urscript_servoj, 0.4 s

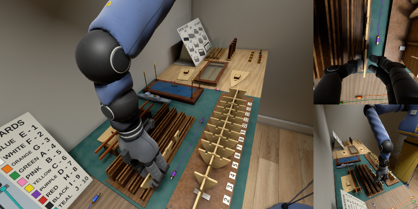R joints 83 3 -117 77 -62 4 -3, 726 133 68, -10 2 -99, -97 20 10, 16, tips 0 -20 176, 15 19 178, -15 18 178. Torso joints 876. Base. Camera 571 337 509, 34 -73 -59, -93 -34 -12
servoj([1.4412, 0.0471, -2.0453, 1.3475, -1.0757, 0.0714, -0.0445])
rq_move(228)
set_thumb([0.000, -0.020, 0.176])
set_index([0.015, 0.019, 0.178])
set_middle([-0.015, 0.018, 0.178])
set_torso([0.876])
set_base([0.000, 0.000, 0.0000])

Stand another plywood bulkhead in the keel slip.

rq_move(249)
set_thumb([0.000, -0.013, 0.176])
set_index([0.015, 0.011, 0.178])
set_middle([-0.015, 0.012, 0.178])
